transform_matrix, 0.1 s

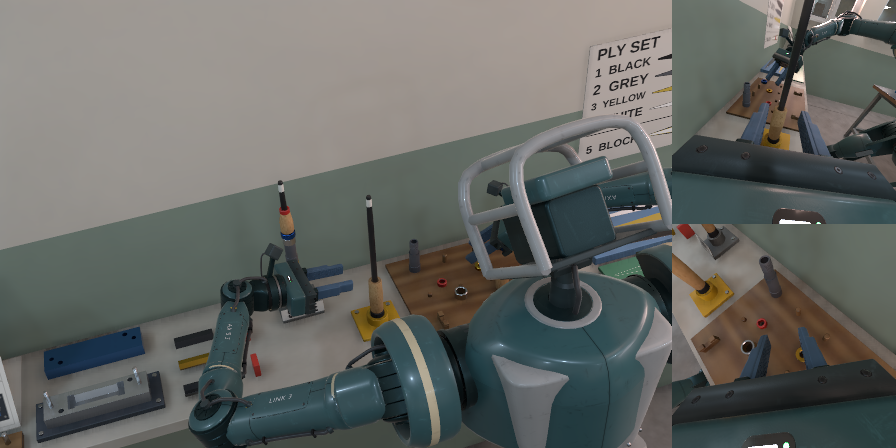R 542 -107 67, 37 60 -71, 85 -52 0, 40. L 483 198 143, 8 -99 -14, -100 -8 0, 42. Base. Camera -699 475 1236, 76 -18 -62, -29 -95 -8
right matrix: 0.373 0.853 0.366 0.542 0.602 -0.523 0.603 -0.107 0.706 -0.004 -0.709 0.067; gripper: 0.040
left matrix: 0.012 -0.997 0.078 0.483 -0.144 -0.079 -0.986 0.198 0.990 0.000 -0.145 0.143; gripper: 0.042
base: 0.000 0.000 0.000

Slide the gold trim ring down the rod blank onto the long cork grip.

right matrix: 0.356 0.864 0.356 0.550 0.616 -0.503 0.606 -0.128 0.703 0.004 -0.711 0.055
left matrix: 0.012 -0.997 0.078 0.483 -0.144 -0.079 -0.986 0.198 0.990 0.001 -0.145 0.143
